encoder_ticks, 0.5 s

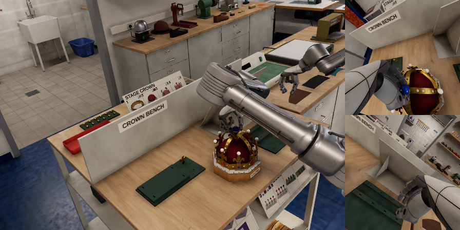R joints 113 94 -124 134 57 -47 75, 571 -355 1100, 0 0 -100, 100 0 0, 20, tips 16 33 134, 26 69 136, 7 69 135, -11 44 71. L joints 113 42 -104 114 93 -71 122, 592 36 1071, -29 -15 -94, -80 -50 33, 24, tips 15 -30 134, 25 -71 135, 7 -70 135, -11 -46 60. Torso joints 754. Base. Camera -81 898 1797, 68 -53 -50, -66 -74 -11
3338,3119,642,3569,2697,1508,2906,20,16,33,134,26,69,136,7,69,135,-11,44,71,3329,2528,862,3340,3103,1242,3434,24,15,-30,134,25,-71,135,7,-70,135,-11,-46,60,754,0,0,2048

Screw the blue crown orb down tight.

3339,3120,642,3569,2698,1508,2904,20,16,32,134,26,69,136,7,69,135,-11,44,71,3272,2582,907,3347,3053,1409,2707,9,16,-51,128,24,-60,132,7,-60,132,-11,-46,60,753,0,0,2048
